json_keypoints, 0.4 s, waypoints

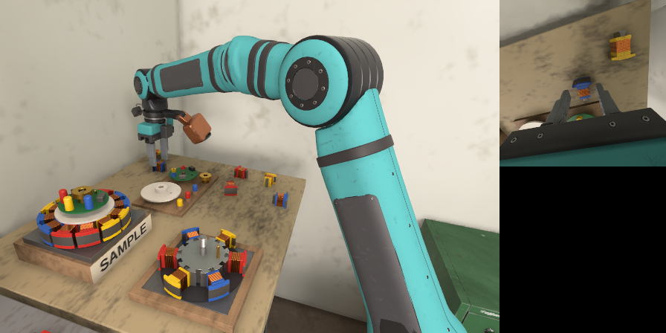R 888 -173 40, -1 0 -100, 24 -97 -1, 47. Base. Camera 215 364 408, 49 -77 -42, -83 -56 6
{"arm": {"points": [888.6, -173.7, 160.3, 879.6, -140.4, 40.5, 896.1, -205.9, 40.1]}, "base": [0.0, 0.0, 0.000]}

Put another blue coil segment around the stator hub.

{"arm": {"points": [888.2, -173.6, 151.9, 879.2, -140.4, 32.0, 895.7, -205.8, 31.7]}, "base": [0.1, -0.1, 0.000]}
